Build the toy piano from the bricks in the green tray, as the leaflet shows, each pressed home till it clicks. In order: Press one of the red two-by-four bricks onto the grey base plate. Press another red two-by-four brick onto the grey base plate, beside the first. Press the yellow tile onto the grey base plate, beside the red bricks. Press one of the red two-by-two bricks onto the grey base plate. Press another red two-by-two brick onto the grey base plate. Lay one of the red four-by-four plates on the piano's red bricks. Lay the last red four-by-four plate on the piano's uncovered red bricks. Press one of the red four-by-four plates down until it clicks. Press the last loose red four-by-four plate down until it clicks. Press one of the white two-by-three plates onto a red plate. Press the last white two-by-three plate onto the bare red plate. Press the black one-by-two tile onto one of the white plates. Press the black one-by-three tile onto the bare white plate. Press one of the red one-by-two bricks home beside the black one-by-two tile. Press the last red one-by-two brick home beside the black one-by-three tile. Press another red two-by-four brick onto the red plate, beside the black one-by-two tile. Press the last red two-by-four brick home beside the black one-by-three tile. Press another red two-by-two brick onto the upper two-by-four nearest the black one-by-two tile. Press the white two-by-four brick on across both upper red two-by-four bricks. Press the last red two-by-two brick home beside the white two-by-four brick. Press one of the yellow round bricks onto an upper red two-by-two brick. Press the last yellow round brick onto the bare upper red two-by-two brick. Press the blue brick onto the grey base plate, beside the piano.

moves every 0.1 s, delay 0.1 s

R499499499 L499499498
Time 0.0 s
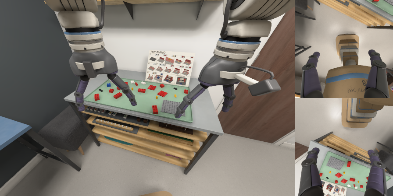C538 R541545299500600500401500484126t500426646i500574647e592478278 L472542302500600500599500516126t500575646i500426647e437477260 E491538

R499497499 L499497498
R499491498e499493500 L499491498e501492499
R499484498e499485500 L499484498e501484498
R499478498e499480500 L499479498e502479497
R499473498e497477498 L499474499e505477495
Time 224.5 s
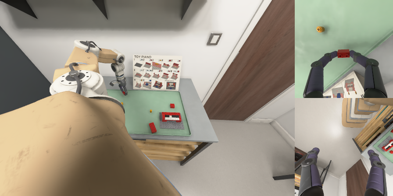C545 R585542223500600500446500584126t500426646i500574647e586475168 L451634400500600500435500576027t500522646i500478646e435537355 E558546

hold
L511497491500502500500
L525496484500505500500
L537495478500507500500
L545494473500508500500
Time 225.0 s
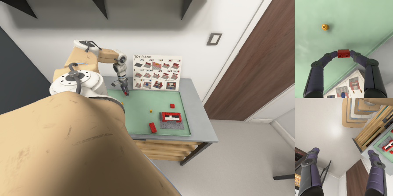C545 R585542223500600500446500584126t500426646i500574647e586475168 L459633396500600500439500579027t500522646i500478646e436536355 E558546

L547492471499509500500
L547492472499509499500e517496507
L547492472499509499500e523495508
L547491472500509499500
L548491471500509500500
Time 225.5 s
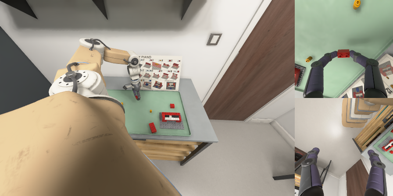C545 R585543223500600500446500584126t500426646i500574647e586475168 L487630380500600500454500589027t500521646i500478646e445535359 E558546

L546491472499509500500
L546491472499509499500
L546492472499508499500e540496505
L547492471499509500500
L547492472500509500500
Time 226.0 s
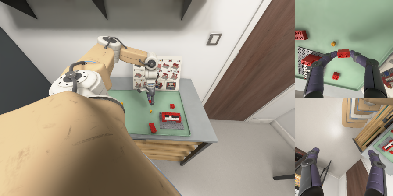C545 R585542223500600500446500584126t500426646i500574647e586475168 L513626366500600499470501595027t500521646i500478646e466533362 E558546

L547493472500509499500
L548494471500509499500
L547495471499509500500e551494488
L546497472499509500500e551491483
L547500472500509499500e549497479
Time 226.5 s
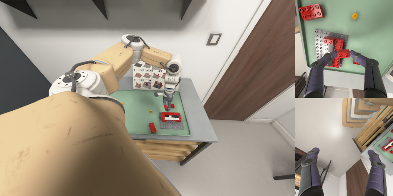C545 R584542223500600500446500584126t500426646i500574647e585475168 L537624353500600498485502599027t500521646i500478646e492531357 E558546

L545504473500509499500e547503477
L535509479500509499500
L521513486501508499500
L511512492501506499500
L503509497500504499500
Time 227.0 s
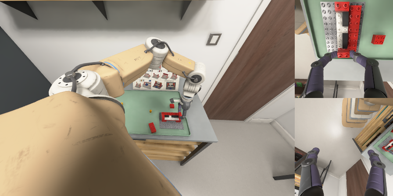C545 R584543223500600500446500584126t500426646i500574647e585475168 L555629342500600499501501600027t500521646i500478646e508535348 E558546

L500504499
hold
hold
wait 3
L498499500
hold
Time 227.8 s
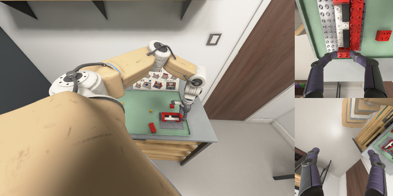C545 R584543223500600500446500584126t500426646i500574647e585475168 L556631342501600498503502600027t500521646i500478646e508535348 E558546

L498498500
hold
hold
L497500498500501501500
L496502498501501502500
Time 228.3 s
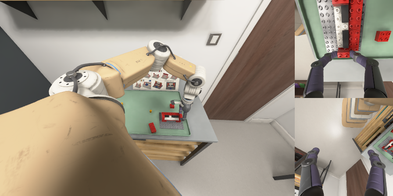C545 R584543223500600500446500584126t500426646i500574647e585475168 L555631342500600498504502600027t500521646i500478646e508535348 E558546

L497502498
L499502499
L499501499
L499501499
L499501499
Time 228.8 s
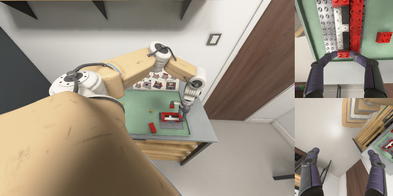C545 R584543223500600500446500584126t500426646i500574647e585475168 L555633342499600499504501600027t500521646i500478646e509536347 E558546

L499501499
hold
hold
L498499499t500496499i500507498
Lt500499500i500502500
L499498499t500501500i500499500
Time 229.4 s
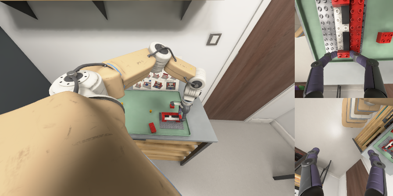C545 R584543223500600500446500584126t500426646i500574647e585475168 L555633342499600499504501600027t500522646i500478646e509537347 E558546

L499497499t500503500i500497500
L499492499t500504500i500495500
L499486499
L499484498t500503500i500498500
L499485496501500499500i500499500
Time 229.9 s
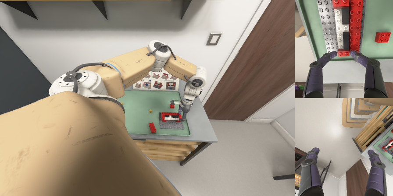C545 R584543223500600500446500584126t500426646i500574647e585475168 L555629342499600499504501600037t500526646i500473647e508534348 E558546

L499491489
L498496482t500501500
L499499483
L499501489
L499503494
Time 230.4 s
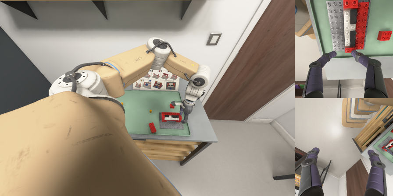C545 R584543223500600500446500584126t500426646i500574647e585475168 L555627336500600500504500600039t500528646i500473647e509533347 E558546

L499504498
L499505500
L499505500
L498504499
L498504499
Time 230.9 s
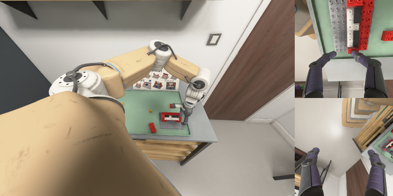C545 R584543223500600500446500584126t500426646i500574647e585475168 L555630335500600500504500600038t500527646i500473647e509535347 E558546

hold
Lt500502501
Lt500503501
hold
L498501500
L498495500t500504501
L498489500
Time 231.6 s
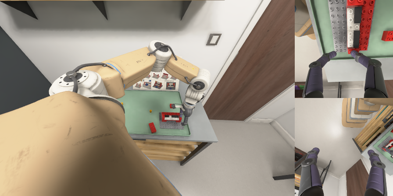C545 R585543223500600500446500584126t500426646i500574647e585475168 L555629335500600501504499600039t500528646i500473647e509535347 E558546

L499480500t500503501
L499476499t500499500
L499484499
L499494499
hold
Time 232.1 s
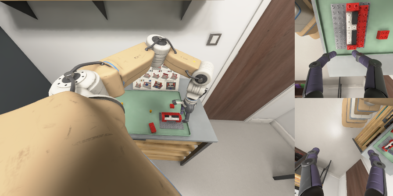C545 R584543223500600500446500584126t500426646i500574647e585475168 L555622335500600500504500600040t500529646i500473647e508530348 E558546

hold
L485499501500501500500t500505500i500494500
L469500503500503500500t500517500i500482500
L455501505500504500500t500518500i500481500
L446501506500504500500e458499522
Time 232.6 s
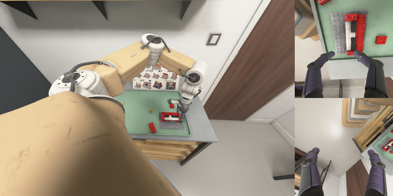C545 R584543223500600500446500584126t500426646i500574647e585475168 L544622336500600500507500600066t500542647i500460647e499531354 E558546

L442502506499504500500e453498520
L443503506499505501500
L444503506500505501500
L444504506500505501500
L444504506500504501500
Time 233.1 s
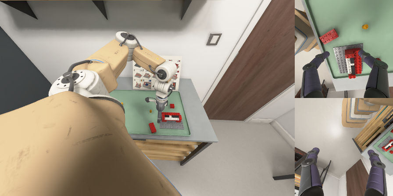C545 R585543223500600500446500584126t500426646i500574647e585475168 L513625340500600500516500599077t500547646i500453647e471531362 E558546

L444504506500504501500
L444504509500505501500
L446504512500505500500
L446504513500504500500
L445504513500504501500
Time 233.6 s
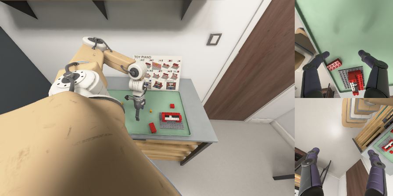C545 R585543223500600500446500584126t500426646i500574647e586475168 L480628346501600500525500597077t500547646i500453647e436535356 E558546

L446505508500505501500
L445505503500505500500
L443505498501505500500
L444505496501505501500e458492459
L445506499501504501500e467490460
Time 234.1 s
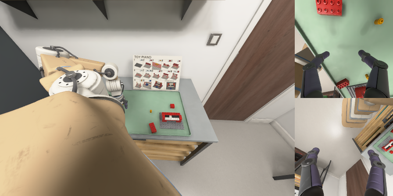C545 R585543223500600500446500584126t500426646i500574647e586475168 L453631347500600499533500594077t500547646i500453647e409535335 E558546

L446507503500504500500e472494461
L454506504500505500500
L466505503501505500500
L478504502501504501500
L486503500
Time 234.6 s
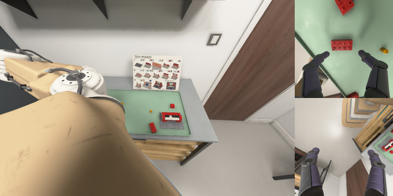C545 R585542223500600500446500584126t500426646i500574647e586475169 L432635349500600500540500591077t500547646i500453647e400533321 E558546

L492501499
hold
hold
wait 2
L501499499
L502499499
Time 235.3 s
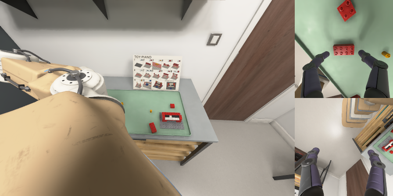C545 R585542223500600500446500584126t500426646i500574647e586475169 L430635349500600500541500591077t500547646i500453647e399533320 E558546

hold
hold
hold
L499504498
L499510497500500499500
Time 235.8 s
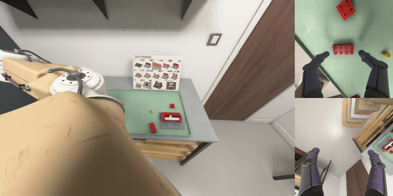C545 R585542223500600500446500584126t500426646i500574647e586475169 L430637349500600500541500591077t500547646i500453647e399533320 E558546

L499511497
L500509498
L500506499e500507500
L500503499
hold
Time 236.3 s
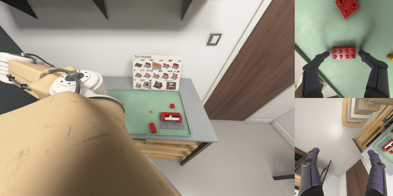C545 R585542223500600500446500584126t500426646i500574647e586475168 L430641349500600499541500591077t500547646i500453647e400536321 E558546

hold
hold
Lt500495500i500505500
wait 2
Lt500496500i500505500
Lt500496500i500505500
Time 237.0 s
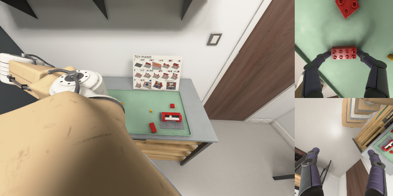C545 R585542223500600500446500584126t500426646i500574647e586475169 L430641349500600500541500591068t500542646i500458647e400536321 E558546

Lt500496500i500505500
Lt500495500i500505500
Lt500500499i500501500
Lt500497499i500505499
L500497499t500494499i500511498
L500494499t500490499i500514498
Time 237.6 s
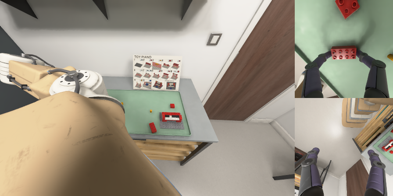C545 R585542223500600500446500584126t500426646i500574647e586475169 L430641349500600500541500591060t500539646i500462646e400536321 E558546

L499490498
L499485498t500489499i500514498
L500481499
L500483499t500490499
hold
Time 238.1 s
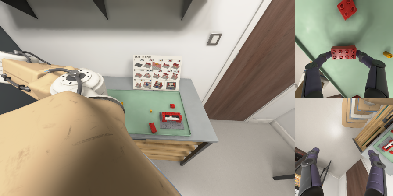C545 R585542223500600500446500584126t500426646i500574647e586475169 L430635349500600500541500591059t500538646i500463646e399532319 E558546

hold
hold
hold
L515497499500504500500
L531494499501509500500
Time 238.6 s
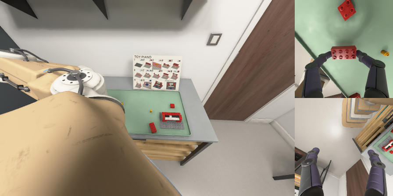C545 R585542223500600500446500584126t500426646i500574647e586475169 L431634349500600500541500591059t500538646i500463646e400532321 E558546

L544491499501512500500e516505529
L552488499500514500500e523507538
L555485500500516500500e531505543
L556484499500516500500e537505543
L555483499500516500500
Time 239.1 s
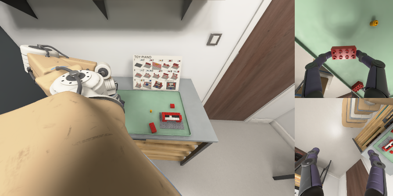C545 R585542223500600500446500584126t500426646i500574647e586475168 L457628349500600500563500577059t500538646i500463646e413534340 E558546

L554483499500516500500
L555483499500516500500
L555483499500515500500
L555484499500515500500
Re499500501 L556485498499516499500e558491519
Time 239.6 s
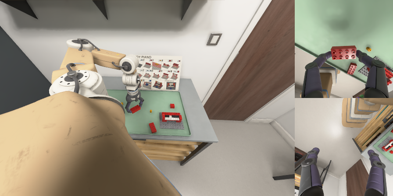C545 R585543223500600500446500584126t500426646i500574647e586475168 L487620350500600501583500556059t500538646i500463646e442534358 E558546

L555487498499516499500e557482512
L555488500501515500500e560475507
L555494500501515500500e560480501
L555500500501515499500e556490496
L551512499500516499500e553501493
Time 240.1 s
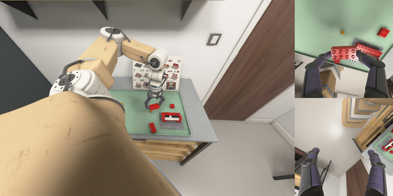C545 R585542223500600500446500584126t500426646i500574647e585475168 L517615350500600500596500529059t500538646i500463646e473525361 E558546

L545525499500516499500
L529530499500516499500
L513527499501515499500
L503520499501512498500
L500512499500507498500
